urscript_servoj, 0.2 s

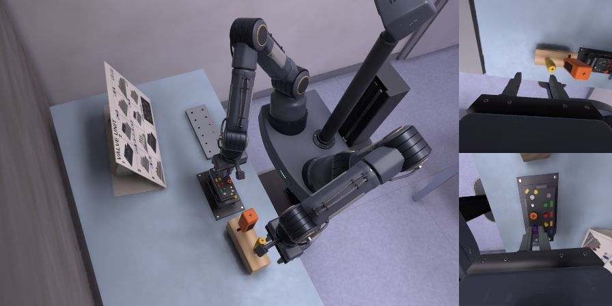R joints -19 42 17 107 -37 51 -28, 390 -6 138, 0 0 -100, 100 -2 0, 12. L joints -28 11 -41 99 -14 69 -6, 407 331 286, 0 0 -100, 3 -100 0, 58. Torso joints 596. Base. Camera 773 490 1349, -30 -40 -86, -90 42 12
servoj([-0.3348, 0.7292, 0.2912, 1.8670, -0.6446, 0.8845, -0.4867]) # right
rq_move(228) # right
servoj([-0.4830, 0.1840, -0.7142, 1.7205, -0.2357, 1.2066, -0.1122]) # left
rq_move(120) # left
set_torso([0.596])
set_base([0.000, 0.000, 0.0000])

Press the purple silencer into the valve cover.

servoj([-0.3351, 0.7277, 0.2906, 1.8714, -0.6468, 0.8789, -0.4849]) # right
rq_move(255) # right
rq_move(119) # left
set_base([0.000, 0.000, 0.0004])
